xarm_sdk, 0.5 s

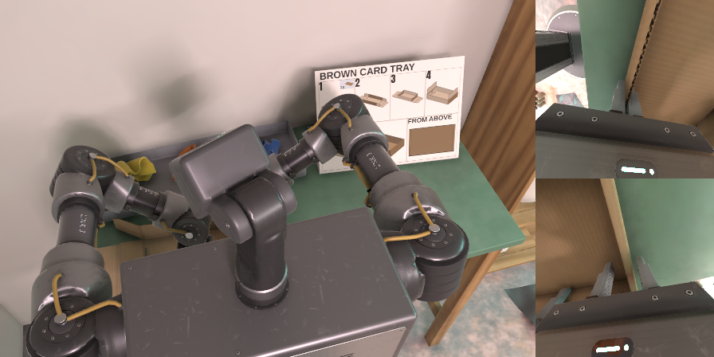R 378 -69 38, 0 0 -100, -8 -100 0, 40. L 338 84 19, 0 0 -100, 100 -8 0, 2. Base. Camera -244 54 1203, 59 -13 -79, -25 -97 -2
right.set_servo_cartesian([377.8, -68.9, 37.6, -179.8, -0.1, -4.6])
right.set_gripper_position(307)
left.set_servo_cartesian([338.3, 84.3, 18.8, -180.0, 0.2, 85.5])
left.set_gripper_position(17)
base.move(0.0, 0.0, 0.0)

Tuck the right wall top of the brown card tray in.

right.set_servo_cartesian([389.7, -75.0, 82.4, -180.0, 0.2, -4.6])
right.set_gripper_position(168)
left.set_servo_cartesian([338.8, 85.8, 15.5, -179.9, 0.1, 85.5])
left.set_gripper_position(0)
